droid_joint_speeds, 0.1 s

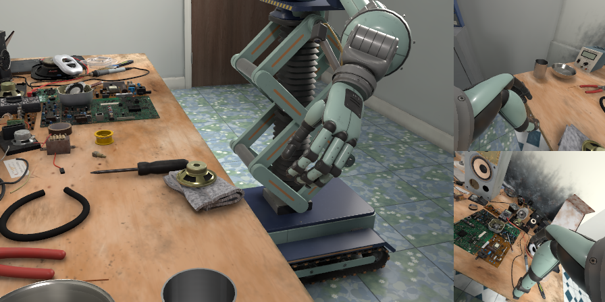R joints 97 16 -77 108 -117 102 -95, 506 29 277, 0 0 -100, 100 0 0, 96, tips 15 -12 123, 21 106 124, 4 106 125, -13 107 122. L joints 13 66 27 44 60 -51 34, 433 879 109, 59 -17 -79, -22 -97 4, 46, tips 15 -16 124, 21 -78 126, 4 -77 125, -13 -78 122. Torso joints 286. Camera 721 1451 404, -28 -87 -41, -95 30 2

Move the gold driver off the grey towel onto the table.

[0.00, 0.00, 0.00, 0.00, 0.00, 0.00, 0.00, 0.00, 0.000, 0.000, 0.000, 0.000, 0.000, 0.000, 0.000, 0.000, 0.000, 0.000, 0.000, 0.000, 0.99, 0.07, -0.91, -0.07, -0.17, -0.29, -0.37, 0.52, 0.000, 0.000, 0.000, 0.000, 0.000, 0.000, 0.000, 0.000, 0.000, 0.000, 0.000, 0.000, 0.000]
